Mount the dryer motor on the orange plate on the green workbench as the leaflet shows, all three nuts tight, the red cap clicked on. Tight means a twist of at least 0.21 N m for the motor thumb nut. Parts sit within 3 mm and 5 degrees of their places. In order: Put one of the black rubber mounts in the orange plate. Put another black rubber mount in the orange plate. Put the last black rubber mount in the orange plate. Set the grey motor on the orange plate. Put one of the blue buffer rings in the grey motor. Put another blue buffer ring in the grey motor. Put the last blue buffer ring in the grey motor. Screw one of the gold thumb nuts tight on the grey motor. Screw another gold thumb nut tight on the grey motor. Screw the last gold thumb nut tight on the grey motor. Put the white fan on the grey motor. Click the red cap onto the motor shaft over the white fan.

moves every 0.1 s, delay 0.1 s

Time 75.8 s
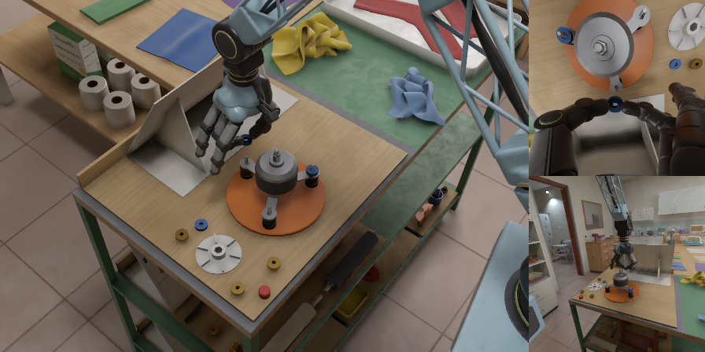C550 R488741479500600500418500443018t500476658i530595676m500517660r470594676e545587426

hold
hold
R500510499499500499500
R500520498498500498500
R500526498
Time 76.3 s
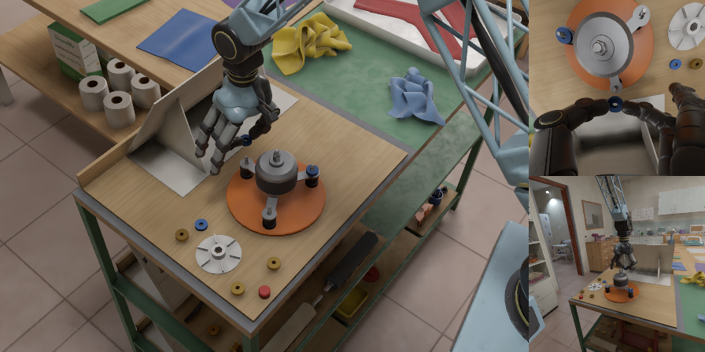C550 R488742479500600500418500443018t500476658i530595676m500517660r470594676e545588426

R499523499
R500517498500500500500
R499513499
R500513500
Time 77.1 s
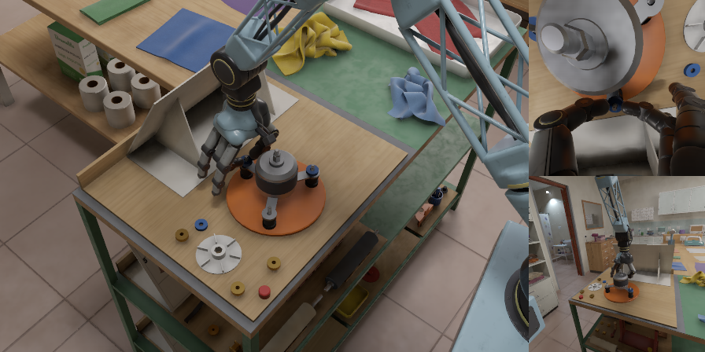C550 R487758478502600498418501443018t500476658i530595676m500517660r470594676e539597432

Rt500507497
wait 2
R500501500t500504499m500494498
R500498500t500500499m500499500
R500489500t500499500m500501500
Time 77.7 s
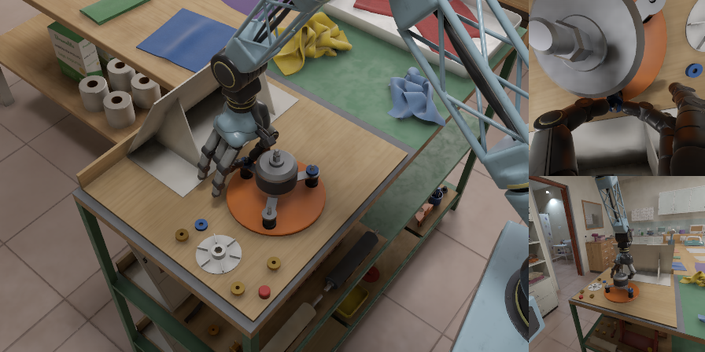C550 R487758478502600498418501443017t500476659i530595676m500517660r470594676e539598432

R500478499
R494470495500503500500t500498500m500502500
R484472491500508500500t500497500i500511494m500505500r500511494
R469491481500517500500t500494500i500519489m500509500r500520489
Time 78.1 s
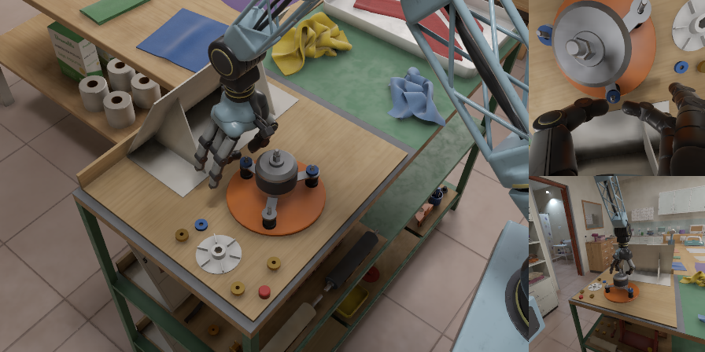C550 R486749477502600498416501445020t500475658i530595676m500518660r470595676e541593429

R460512472501524500500t500491501i500520488m500511500r500520489
R459524460501527500500t500494500i500519488r500515490
R464523453501528500500i500513490r500512491
R475520451501526501500t500499499i500509493r500509492e466507463
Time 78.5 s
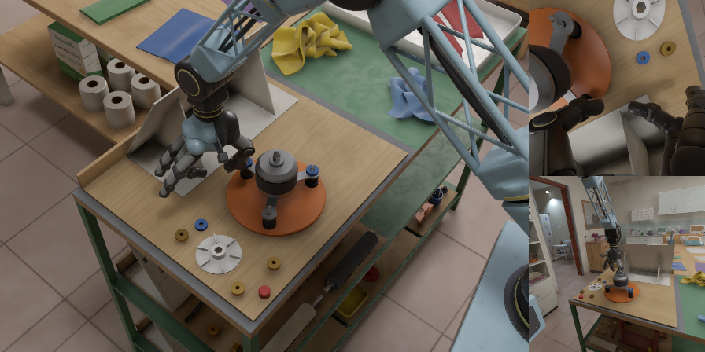C550 R470754463501600499403501478037t500468659i530618663m500529660r470616664e529595419

R483518455501523501500r500507494e473504465
R490513466501516500500e483503476
R495508479501509500500e491501486
R499503491500504501500e496500493
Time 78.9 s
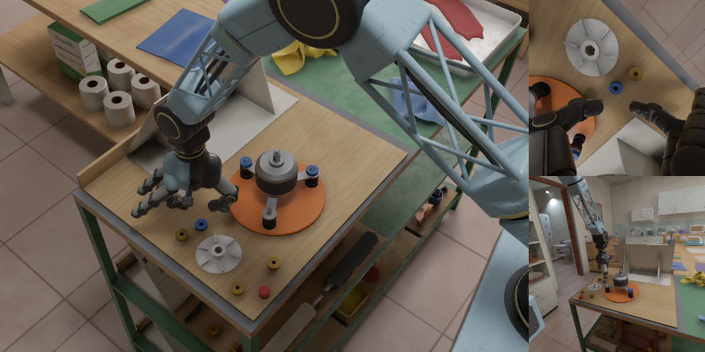C550 R463760447501600500400501508039t500467658i530624657m500530660r470624657e518598406

Re499500498
hold
hold
hold
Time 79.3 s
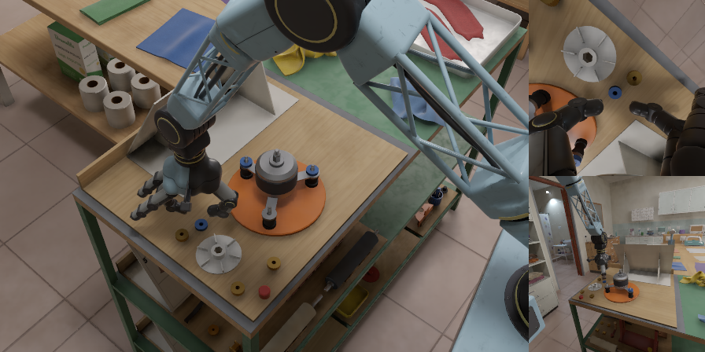C550 R463761445500600500400500510039t500467658i530624657m500530660r470624657e517598404

R500507500
R500515500
R500521500
R500521500
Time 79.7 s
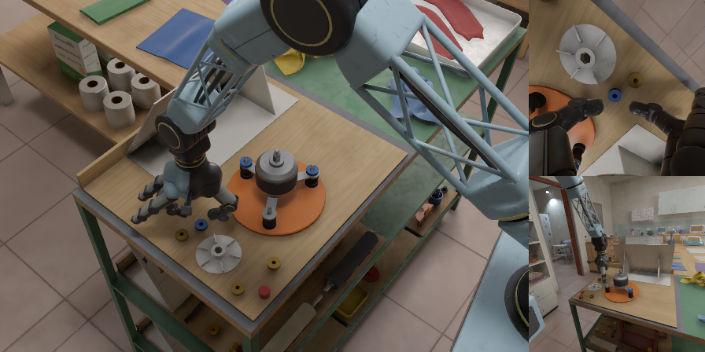C550 R463765445500600500400500510039t500467658i530624657m500530660r470624657e516600405

R501517499
R501512500
hold
hold
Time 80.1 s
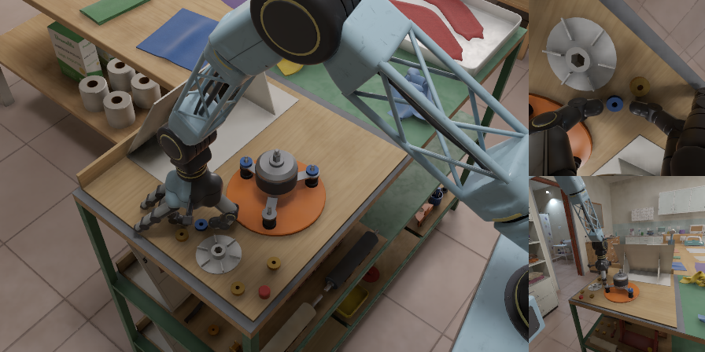C550 R463772445500600500400500510039t500467658i530624657m500530660r470624657e513605407

R500499500
hold
Rt500503500m500498499
R500500500t500506500m500495499
Rm500495500
Rm500495500
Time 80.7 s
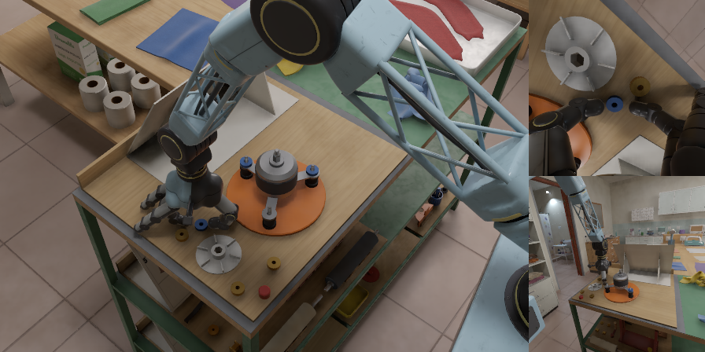C550 R463771445500600500400500510036t500469658i530624657m500528660r470624657e513605407

Rt500503500m500495500
Rm500495500
Rt500503500m500495500
Rt500503500m500495500
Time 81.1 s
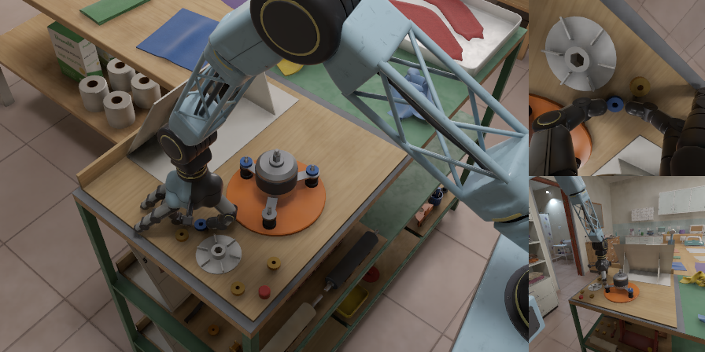C550 R463772445500600500400500510025t500473658i530624657m500522660r470624657e513605407

Rt500504500m500495500
Rt500499500m500499500
Rt500501499i500498502m500496498r500498502
Rt500502498i500495504m500496497r500496504
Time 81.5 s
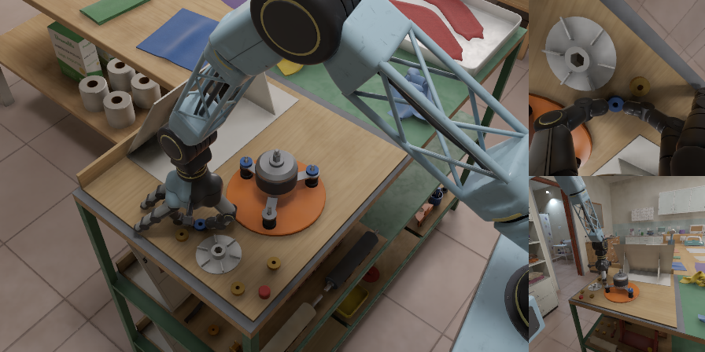C550 R463771445500600500400500510020t500475658i530624657m500519661r470624657e513605407

R500499500t500504498i500494505m500495497r500494505
R500491500i500495504m500496499r500492506
R502481499i500493505m500495499r500492506
R507473499t500504499i500492506m500494498r500492506
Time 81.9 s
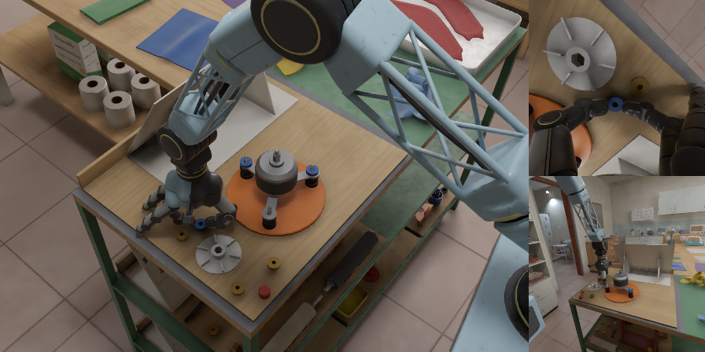C550 R463770445500600500400500510019t500475658i530619662m500518659r470618662e513604407

R516470499500499499500t500505499i500492506m500493497r500493505
R531470500t500505498i500492505m500492496r500492505
R546471500500498500500t500506498i500493505m500491496r500492505
R554472500500498500500t500507497i500493504m500490495r500492505
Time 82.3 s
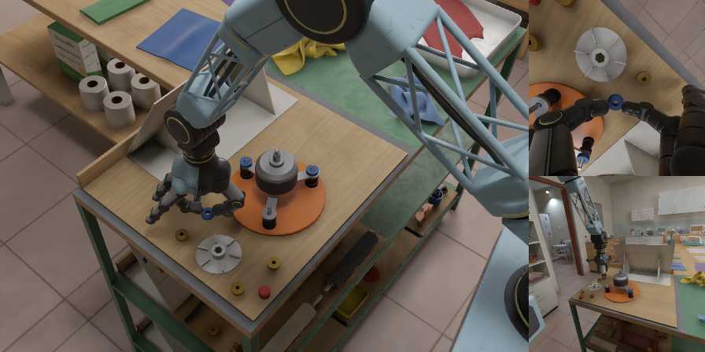C550 R470758445500600500400500509018t500476658i530610668m500517660r470609668e521593404

R553472499499498499500i500493504m500489495r500492505
R547475499499498499500i500495503r500493504
R540479499500498499500i500495503
R528486499
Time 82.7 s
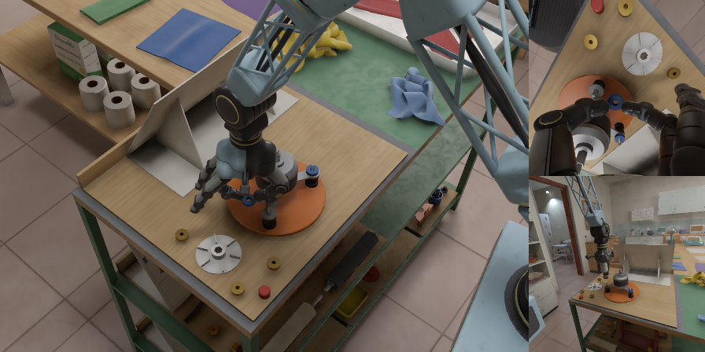C550 R492746445499600500400499505018t500476658i530602673m500517660r470600674e537579404

R516491499
R507496500r500498501
hold
hold
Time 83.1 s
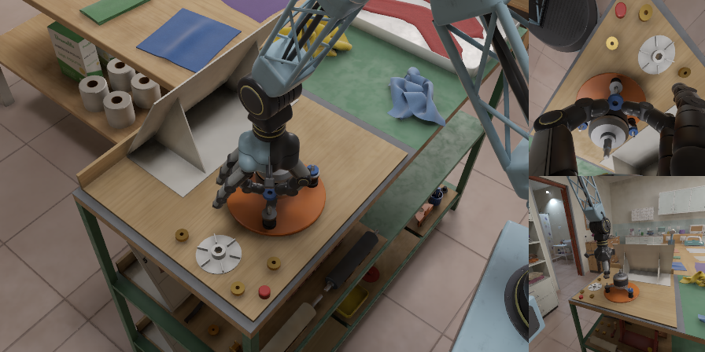C550 R500742444500600500400500504018t500476659i530599675m500517660r470598675e544574402

hold
hold
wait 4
R500500501
hold
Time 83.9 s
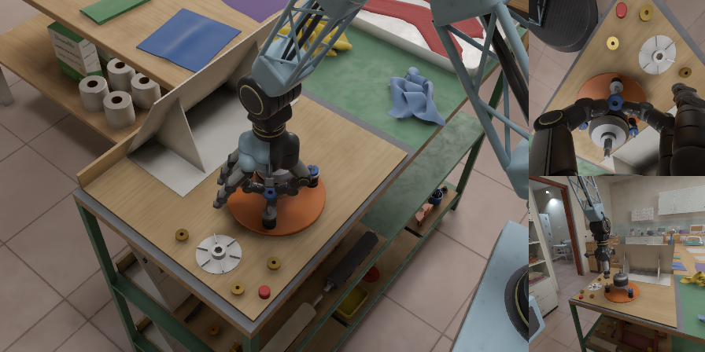C550 R500742445500600500400500504018t500476659i530599675m500517660r470597676e543574402

hold
hold
R499509500498499498500
R498518500497499497500
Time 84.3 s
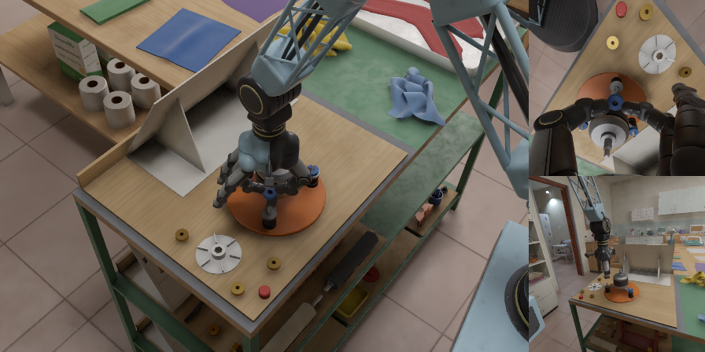C550 R500742445501600500400501504018t500476659i530599675m500517660r470597676e543574402

R499523501497500497500
R500520500498500498500
R501516499
R500512500
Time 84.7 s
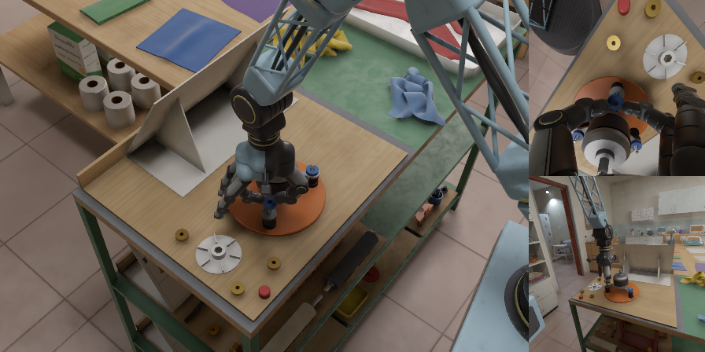C550 R500751445505600496400505504018t500476659i530599675m500517660r470597676e538580407

R500511501
R500512500
R499511500
R499508500
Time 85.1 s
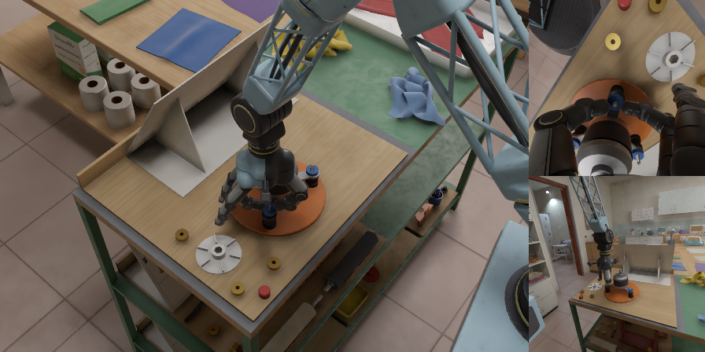C550 R500756445505600496400505503018t500476659i530599675m500517660r470597676e535584410

R500504500
hold
R500500500
hold
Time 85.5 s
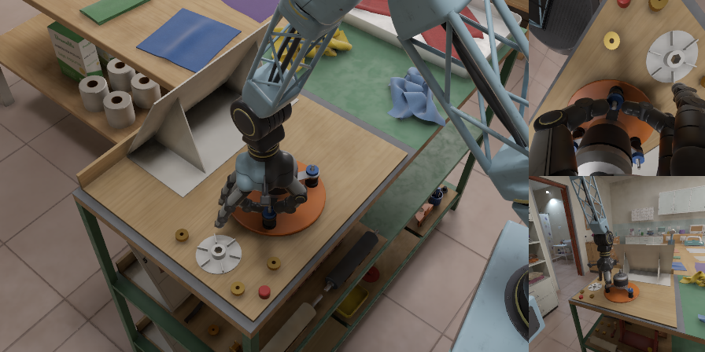C550 R500758445505600496400505504017t500476659i530599675m500517660r470597676e534585411

Rt500506497m500492496r500499500
Rt500502499m500497499
R500498500t500499500m500501500r500501500
R500492500r500501500
R500485500t500498500m500502500
R501478500t500498500i500506497m500504500r500506497
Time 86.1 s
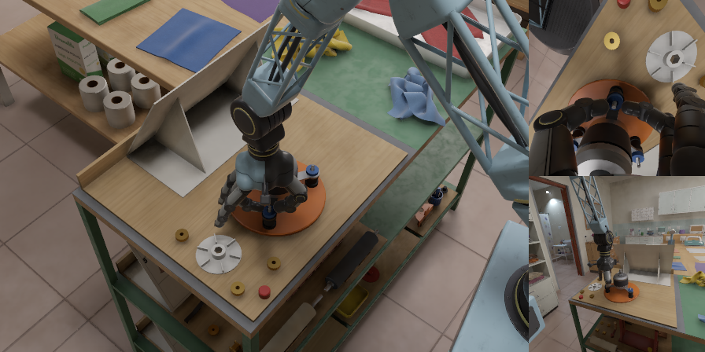C550 R500757445505600496400505504018t500476659i530599675m500517660r470597676e534584410

R500474500t500495500i500514491m500507500r500515491
R500479500t500493500i500515491m500510500r500520487
R500487500t500495499i500513491r500519487
R500495500i500513490r500514489
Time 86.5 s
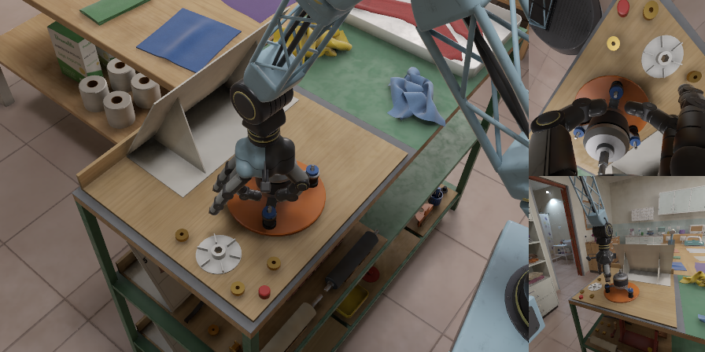C550 R500747445504600497400504504028t500472658i530610669m500524660r470609669e539578406

R500498500r500509493
Ri500508493
Rr500503497
Rt500500501
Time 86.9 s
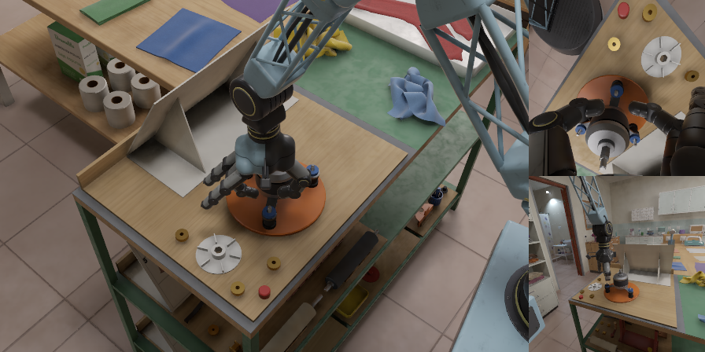C550 R500746445505600496400505504036t500469657i530622659m500528660r470624658e540578406

Rt500494508m500507507
Rt500475519m500526517
Rt500455520m500548519r500503497
Rt500447512m500553511r500503497
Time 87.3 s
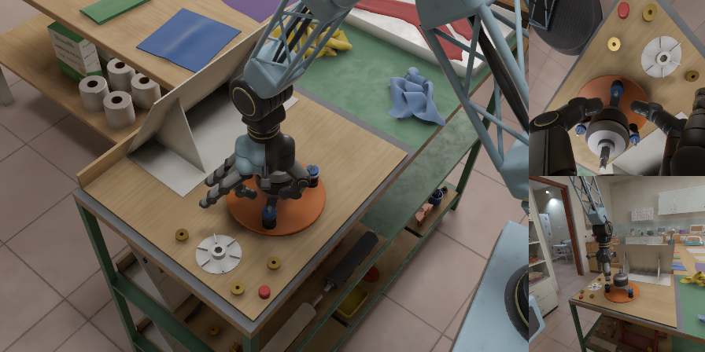C550 R500746445505600496400505504050t500463665i530624657m500537668r470620661e540578406

Rt500463503m500537502r500503497
Rm500518497r500503497
Rt500490497r500503497
Rm500502499r500503497
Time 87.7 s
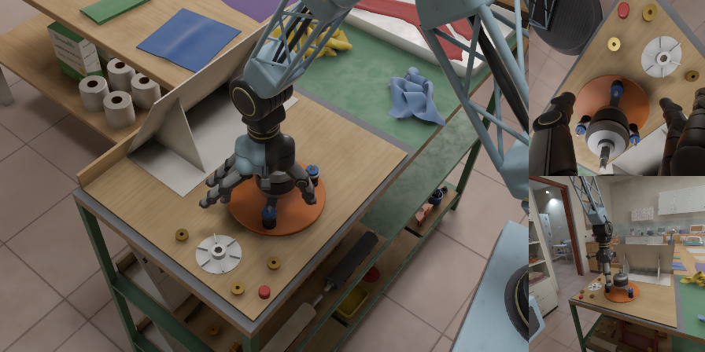C550 R500746445505600496400505504152t500413678i530624657m500589679r470618663e540578406

R499500499t500498498m500498500r500507494
R497502494500497500500t500504499m500494500r500508493
R495504488500493501500t500508499m500491500
R494505483500490501500t500510500m500490500
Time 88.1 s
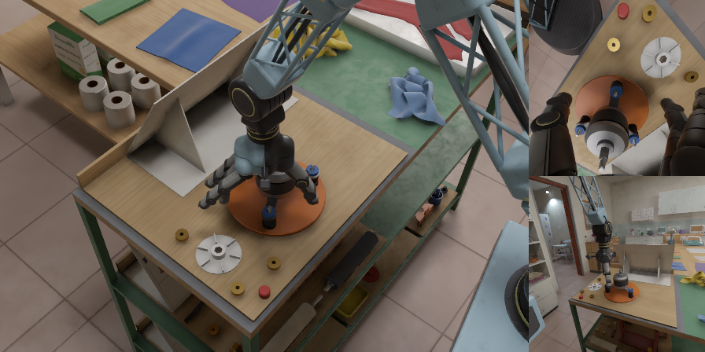C550 R499746444505600496400505502152t500410676i530624657m500587678r470620661e540578405

R493505480500488501500t500510500m500490500
R490506474500485502500t500509500m500490500
R487508470499482503500t500508500m500489500
R487509467499481502500t500506500m500489500
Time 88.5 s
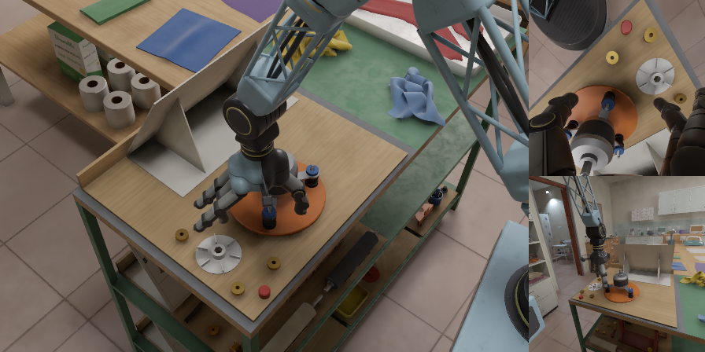C550 R496748435503600497401503484129t500422676i530624657m500575678r470621660e538578404

R488509467500481502500t500506500m500488500e491502490
R487508467500481503500t500507500m500488500e491502489
R488508467500481503500t500508500m500488500e491502492
R488507470500482502500t500508499m500488500
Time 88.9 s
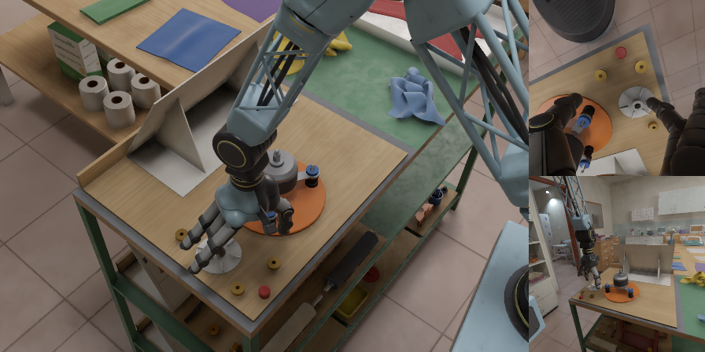C550 R490752421501600497410499456109t500429676i530624657m500561678r470621660e535579400

R489507473500484502500t500508499m500488500
R492506477500487502500t500509500m500488500
R494505482500490502500t500509500m500488500
R495503487500492501500t500510500m500488500
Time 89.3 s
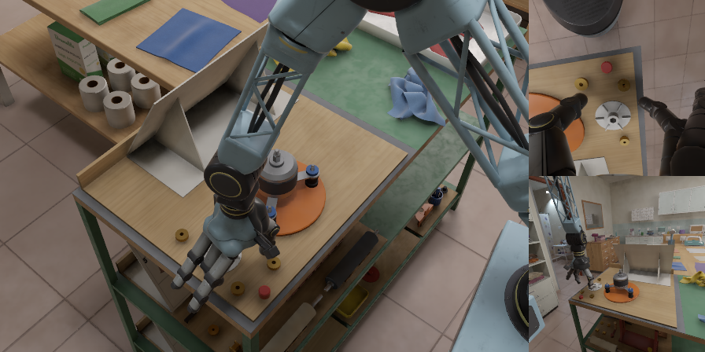C550 R486755409499600497423497436086t500438676i530624657m500547678r470621660e531580397

R496502490500494501500t500510500m500488500
R497500495t500509500m500495500
Rt500510500m500495500
Rt500511500m500496500
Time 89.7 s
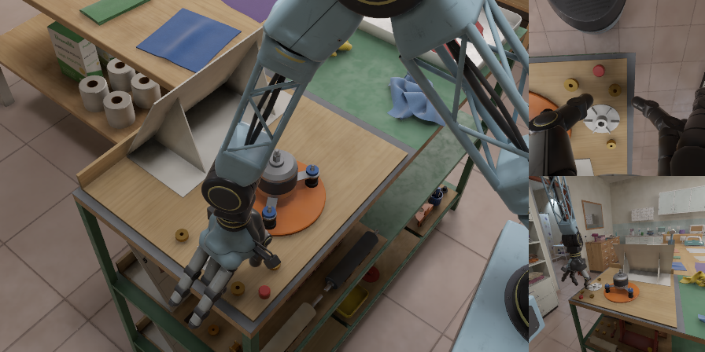C550 R484756405497600498429496430063t500448676i530624657m500534678r470621660e530581396

Rt500512500
R500500500t500512500
Rt500501500m500497500
Rt500503499i500498502m500493498r500502498
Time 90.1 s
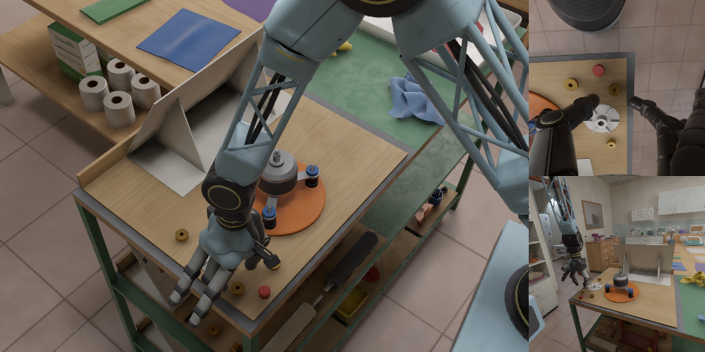C550 R484756405497600497429496430047t500460676i530624657m500531678r470621660e530580396

Rt500502500i500501500m500501500r500503497
R501501500t500505500m500502500
R501508500t500505500r500504496
R502515499t500501500m500499500
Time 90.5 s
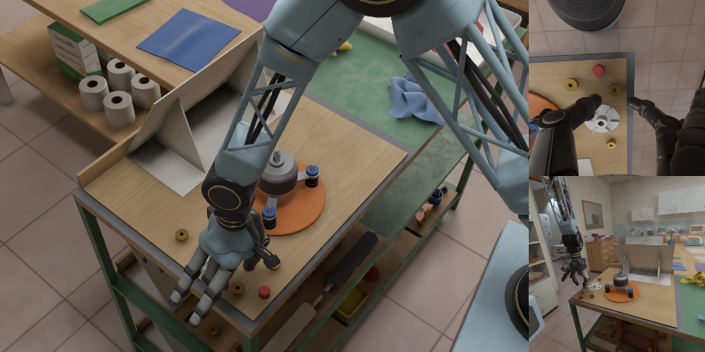C550 R484756405497600497429496430042t500463676i530625657m500529678r470621661e530581396

R502521499t500504499i500498501m500493498r500502498
R502522500t500501500i500500499m500500501r500504496
R500517501t500502500i500502498m500502500r500503497
R500511500i500503497m500504501r500503497
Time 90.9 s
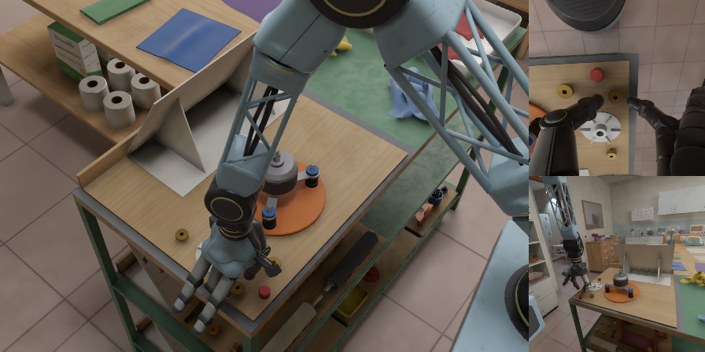C550 R485764405498600497429496430036t500466676i530621661m500526677r470619662e525586398

R500505500i500503497
Ri500505496r500506495
Ri500505496
hold
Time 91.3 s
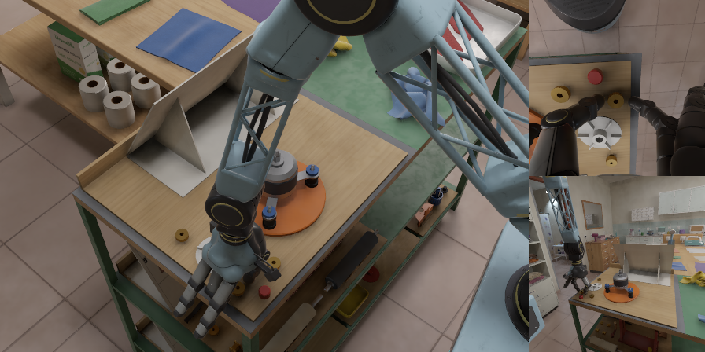C550 R485767405497600497429496430039t500467676i530620662m500530678r470618663e523588398

Rt500501500m500499500
Rt500504500m500495500
hold
Rt500504500
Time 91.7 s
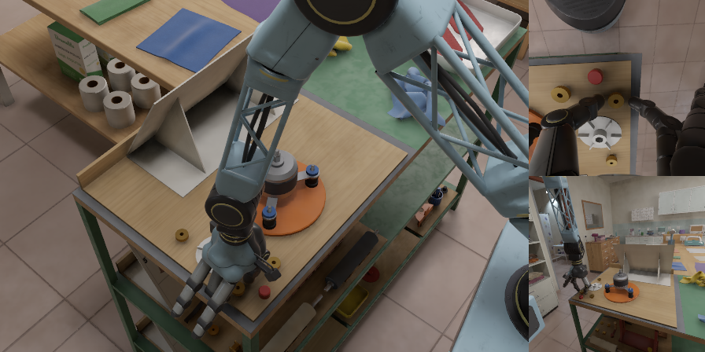C550 R485767405497600498429496430038t500468676i530625657m500529678r470624657e523588398

Rt500504500m500495500
Rt500504500
R500500500500500500500t500504500m500495500
Rt500504500m500495500
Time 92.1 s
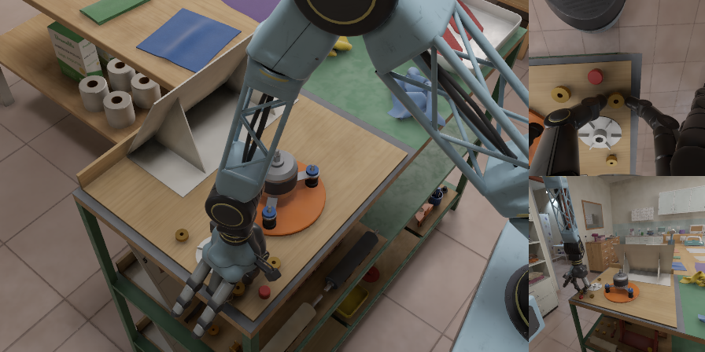C550 R485767405497600498429496430028t500472676i530625657m500523678r470624657e523588398

Rt500499500m500499500
Rt500503499i500499501m500495498r500499500
Rt500506498i500495504m500490496r500496503
Rt500510497i500493506m500486495r500492507
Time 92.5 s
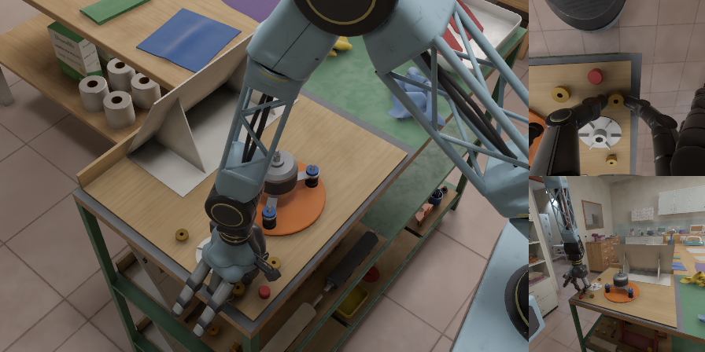C550 R485767405498600498429497430024t500473676i530624657m500521678r470623658e523588398

R501499500i500493506r500492506
R501491500t500510497i500492506r500492506
R501481503500501500500i500492506r500492506
R505473513500507500500i500492506r500492505
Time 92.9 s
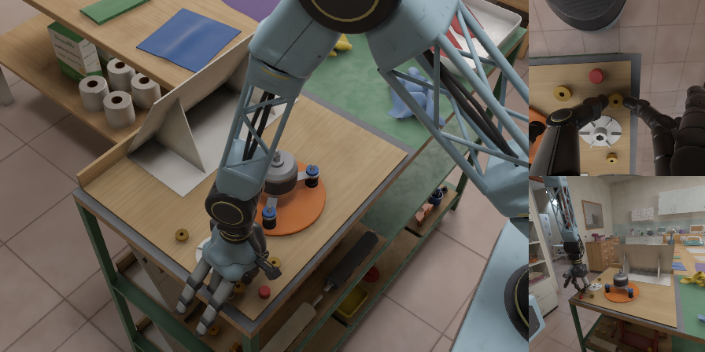C550 R485765405498600498429497430022t500474675i530615665m500520677r470614665e524587398

R510469526500514500500i500492505m500487495r500492505
R516469539500522499500i500492505r500492505
R519470547500528499500r500492505
R520472549500530500500i500494503r500492505
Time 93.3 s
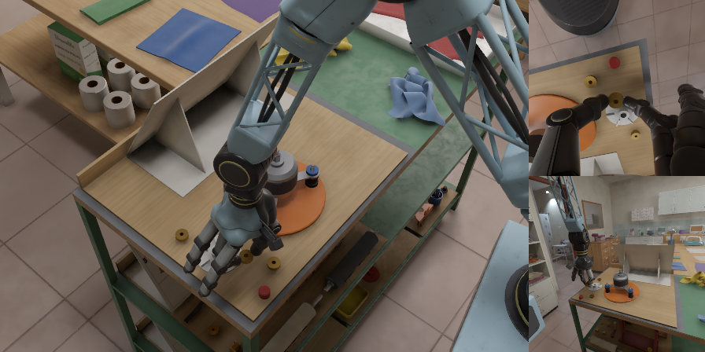C550 R490752418497600499414497450022t500475675i530606671m500520677r470605671e534578399

R521474548500530500500
R521476545500528500500i500495503
R518479540500524500500i500495502r500499500
R512485529500517500500
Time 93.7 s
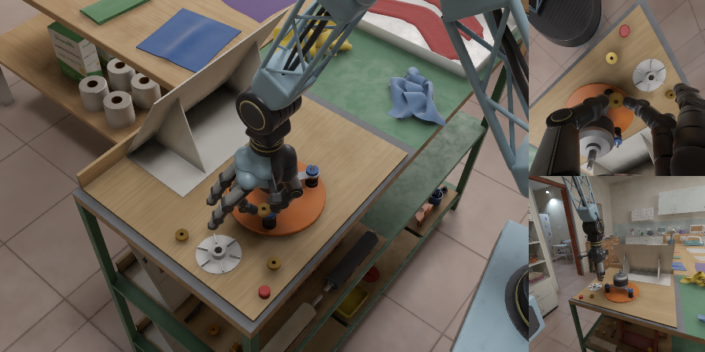C550 R498741438496600500401496490022t500475675i530601674m500520677r470598675e546572402

R507491518500511499500
R502496508i500497501r500498501
R501499503
hold
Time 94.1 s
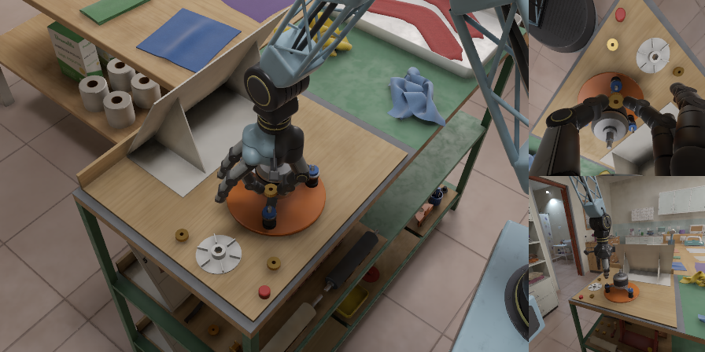C550 R501738444497600500400497504022t500475675i530596676m500520677r470597675e549571402

R500500500
hold
hold
hold
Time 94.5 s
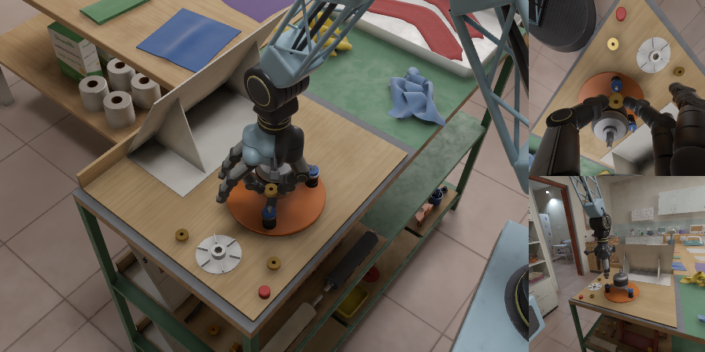C550 R501738444497600500400497504022t500475675i530595676m500520677r470596676e549571402

R499508500499500500500
R497516500
R497522501498500500500e487514512
R499522501
